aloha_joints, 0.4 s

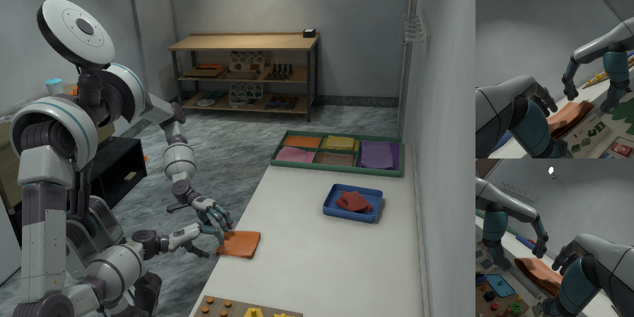R joints 28 46 -81 126 -66 -58 94, 413 5 22, 65 27 -71, 66 27 70, 60, tips 21 18 153, 30 98 155, 6 98 155. L joints 22 62 -69 125 -78 -38 114, 423 104 22, 60 -37 -71, -60 37 -71, 59, tips 21 -18 153, 30 -98 155, 6 -98 155. Torso joints 529. Base. Camera 832 -1210 1024, -21 87 -45, 98 20 -7
[0.378, 1.075, -1.208, 2.188, -1.368, -0.669, 1.997, 0.50, 0.021, -0.018, 0.153, 0.030, -0.098, 0.155, 0.006, -0.098, 0.155, 0.489, 0.802, -1.412, 2.195, -1.146, -1.004, 1.641, 0.50, 0.021, 0.018, 0.153, 0.030, 0.098, 0.155, 0.006, 0.098, 0.155, 0.529, 0.000, 0.000, 0.000]

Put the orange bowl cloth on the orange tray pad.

[0.401, 1.014, -1.200, 2.119, -1.360, -0.638, 1.997, 0.52, 0.021, -0.017, 0.153, 0.030, -0.099, 0.155, 0.006, -0.099, 0.155, 0.514, 0.766, -1.402, 2.124, -1.135, -0.975, 1.668, 0.52, 0.021, 0.016, 0.153, 0.030, 0.099, 0.155, 0.006, 0.099, 0.155, 0.530, 0.000, 0.000, 0.000]
